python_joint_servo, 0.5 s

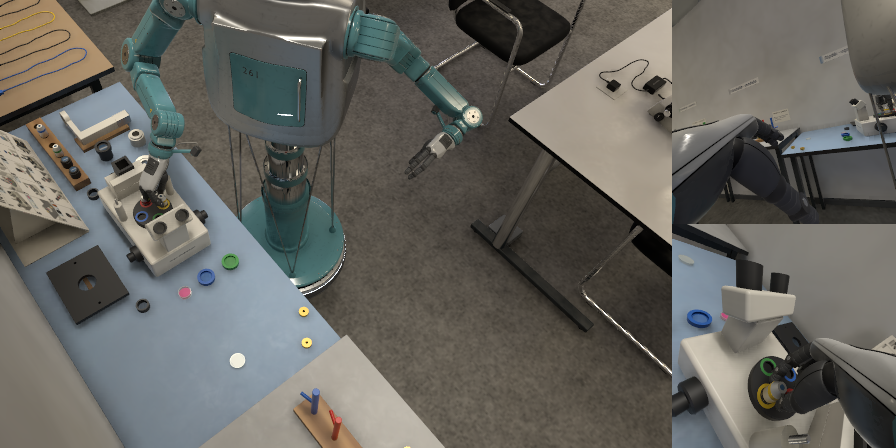R joints -4 37 -30 125 -4 -77 62, 353 -245 124, 0 2 -100, 95 -30 -1, 1, tips 3 35 124, 28 57 126, 7 45 70. L joints -46 4 59 82 124 -94 -88, 45 399 150, 46 -58 -67, -83 -1 -55, 96, tips 15 12 123, 21 -106 124, 4 -106 125. Torso joints 422. Base. Camera 1150 403 1471, -54 -10 -84, -27 96 6
right.servo_j([-0.067, 0.650, -0.526, 2.176, -0.069, -1.352, 1.086])
right.gripper.move(0.001)
right.move_thumb(0.003, 0.035, 0.124)
right.move_index(0.028, 0.057, 0.126)
right.move_middle(0.007, 0.045, 0.070)
left.servo_j([-0.809, 0.070, 1.030, 1.430, 2.156, -1.636, -1.531])
left.gripper.move(0.096)
left.move_thumb(0.015, 0.012, 0.123)
left.move_index(0.021, -0.106, 0.124)
left.move_middle(0.004, -0.106, 0.125)
torso.move(0.422)
base.move(0.000, 0.000, 0.000)

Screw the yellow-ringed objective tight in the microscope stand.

right.servo_j([-0.069, 0.650, -0.526, 2.177, -0.069, -1.352, 1.086])
right.gripper.move(0.000)
right.move_thumb(0.016, 0.037, 0.123)
right.move_index(0.018, 0.053, 0.123)
right.move_middle(0.007, 0.045, 0.069)
